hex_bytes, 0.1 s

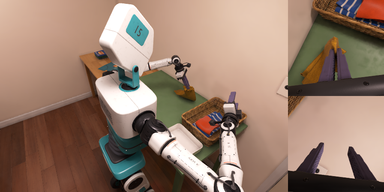R 495 573 702, 50 1 87, -37 -90 23, 64. L 349 754 1088, 47 87 -13, -42 8 -91, 6. Base. Camera 944, -1 61 79, 100 2 0

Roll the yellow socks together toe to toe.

89983584A8228629D680B86184471D7F081E926F4A800800800
